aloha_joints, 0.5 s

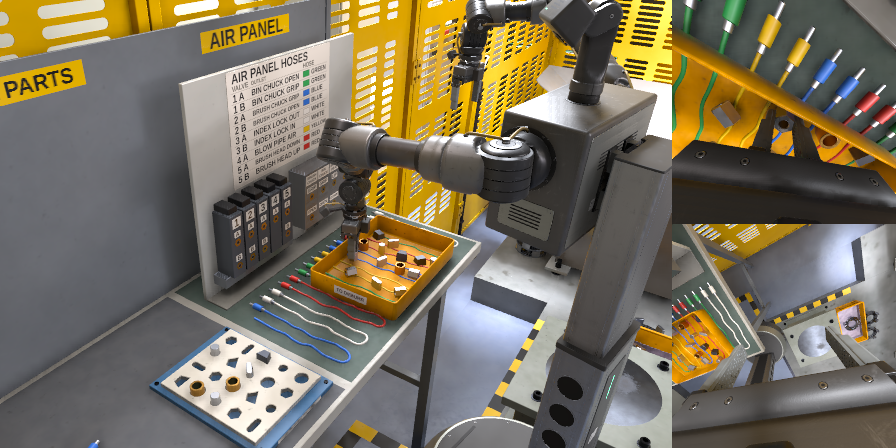R joints 129 36 -133 86 -75 32 132, 565 -386 366, 0 0 -100, 0 -100 0, 110. L joints 86 12 -123 79 -56 3 8, 547 144 33, -1 -1 -100, 48 -88 0, 24. Torso joints 855. Base. Camera -390 1188 936, 60 -62 -50, -71 -70 2
[1.506, 0.204, -2.152, 1.387, -0.971, 0.047, 0.144, 0.22, 2.254, 0.625, -2.322, 1.496, -1.307, 0.558, 2.308, 1.00, 0.855, 0.000, 0.000, 0.000]

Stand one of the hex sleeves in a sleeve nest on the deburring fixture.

[1.643, 0.396, -2.138, 1.630, -1.022, 0.039, 0.221, 0.00, 2.254, 0.623, -2.322, 1.496, -1.308, 0.559, 2.309, 1.00, 0.854, 0.000, 0.000, 0.000]
